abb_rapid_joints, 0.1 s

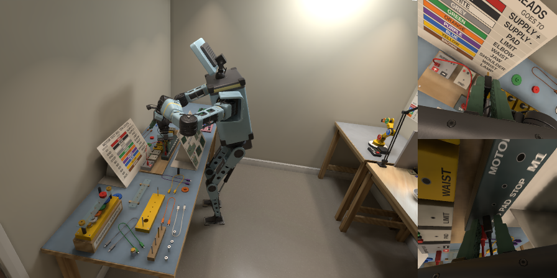R joints 82 1 -93 69 91 -53 -46, 428 156 61, -16 52 -84, -96 -28 0, 21. L joints 102 48 -82 116 63 -80 -103, 523 191 276, 48 -8 -88, 10 -98 14, 11. Torso joints 474. Base. Camera 296 1605 995, -10 -86 -49, -99 7 8
T_ROB_R: MoveAbsJ [82.0,0.7,-93.1,68.7,90.9,-52.5,-45.6], vmax, fine, tool0;
T_ROB_R: g_MoveTo 21.0;
T_ROB_L: MoveAbsJ [101.7,48.0,-82.4,116.4,63.2,-79.8,-102.6], vmax, fine, tool0;
T_ROB_L: g_MoveTo 11.0;
Set_torso [473.9];
Set_base [0.0,0.0,0.0];

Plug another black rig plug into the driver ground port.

T_ROB_R: MoveAbsJ [82.2,0.6,-93.1,68.7,90.8,-52.5,-45.4], vmax, fine, tool0;
T_ROB_R: g_MoveTo 22.6;
T_ROB_L: g_MoveTo 0.0;
Set_base [0.0,-0.1,0.0];
